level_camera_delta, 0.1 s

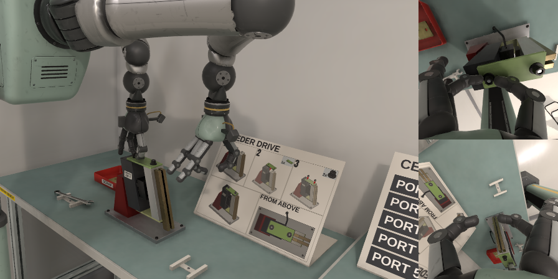R 27 336 868, 0 100 -1, -86 0 -50, 30, tips 0 -25 129, 23 99 132, 0 23 131, -23 102 129. L -204 393 1113, 0 100 0, 51 0 -86, 17, tips 0 19 129, 23 -78 145, 0 -16 130, -23 -78 146. Base. Camera 598, 2 28 96, 100 -6 0

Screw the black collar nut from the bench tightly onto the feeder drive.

R500500500500500500499t500500500i500504496m500500500r500500500 L500500500500500500510t500507500i500494497m500494500r500494497 B500500500
